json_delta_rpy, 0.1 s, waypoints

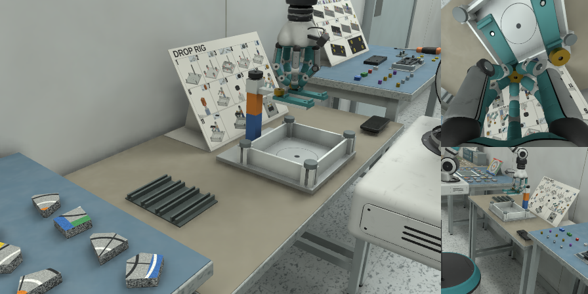R 488 -242 204, 0 0 -100, 99 13 0, 20, tips 0 -18 146, 18 -7 147, 11 15 145, -10 13 147, -15 -4 146. Base. Camera 36 642 471, 56 -71 -42, -79 -62 0

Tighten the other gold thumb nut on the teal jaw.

{"arm": {"position": {"x": 0.4, "y": 1.0, "z": 0.3}, "rotation": {"roll": 0.1, "pitch": 0.1, "yaw": -37.6}, "grip": 0.03, "thumb": {"thumb_x": 0.0, "thumb_y": 7.3, "thumb_z": -3.4}, "index": {"index_x": -12.2, "index_y": 5.6, "index_z": -6.6}, "middle": {"middle_x": -4.6, "middle_y": -6.5, "middle_z": -3.7}, "ring": {"ring_x": 7.6, "ring_y": -9.9, "ring_z": -6.5}, "little": {"little_x": 11.5, "little_y": 3.2, "little_z": -6.6}}, "base": {"forward": 0.1, "left": 0.1, "turn_left": 0.0}}
